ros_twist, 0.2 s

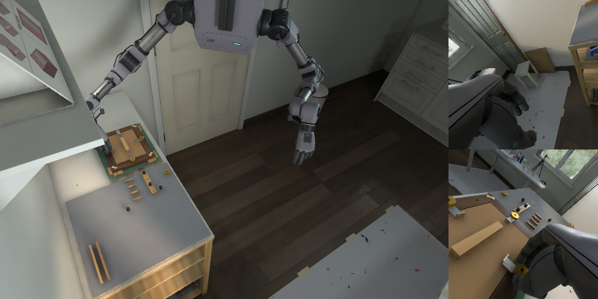R 410 -522 62, 2 3 -100, 64 77 4, 18, tips 15 31 124, 22 63 125, 5 65 124, -11 40 64, -27 38 58. L 401 401 202, 1 -1 -100, -100 1 -1, 34, tips 15 -23 124, 23 -71 125, 5 -71 125, -11 -40 66, -27 -38 60. Base. Camera 1288 117 1142, -68 -4 -73, -14 99 8

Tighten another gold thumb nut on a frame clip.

right_twist: {linear: {x: 0.003, y: -0.001, z: -0.003}, angular: {x: -0.05, y: 0.00, z: -0.48}}
right_gripper: {position: 0.003}
right_thumb: {thumb_x: -0.004, thumb_y: -0.013, thumb_z: 0.007}
right_index: {index_x: 0.004, index_y: 0.011, index_z: 0.007}
right_middle: {middle_x: 0.000, middle_y: 0.006, middle_z: 0.007}
right_ring: {ring_x: 0.000, ring_y: 0.000, ring_z: -0.009}
right_little: {little_x: 0.000, little_y: 0.000, little_z: 0.000}
left_twist: {linear: {x: 0.000, y: 0.000, z: 0.000}, angular: {x: 0.00, y: 0.00, z: 0.00}}
left_gripper: {position: 0.034}
left_thumb: {thumb_x: 0.000, thumb_y: 0.000, thumb_z: 0.000}
left_index: {index_x: 0.000, index_y: 0.000, index_z: 0.000}
left_middle: {middle_x: 0.000, middle_y: 0.000, middle_z: 0.000}
left_ring: {ring_x: 0.000, ring_y: 0.000, ring_z: 0.000}
left_little: {little_x: 0.000, little_y: 0.000, little_z: 0.000}
cmd_vel: {linear: {x: 0.000, y: 0.000}, angular: {z: 0.00}}
